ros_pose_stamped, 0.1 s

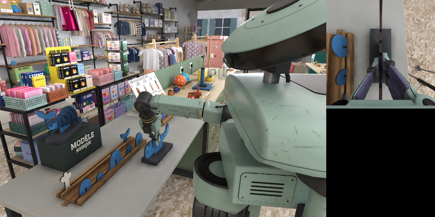R 467 -511 90, -12 -38 -92, -95 30 0, 5. Base. Camera 305 430 586, 12 -94 -33, -99 -13 -1
pose: {position: {x: 0.4670, y: -0.5105, z: 0.0901}, orientation: {x: 0.578, y: -0.790, z: 0.121, w: 0.163}}
gripper: {position: 0.0053}
base: {forward: 0.0000, left: 0.0000, turn_left: 0.000}

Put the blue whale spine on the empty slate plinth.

pose: {position: {x: 0.4661, y: -0.5109, z: 0.0901}, orientation: {x: 0.578, y: -0.790, z: 0.120, w: 0.163}}
gripper: {position: 0.0233}
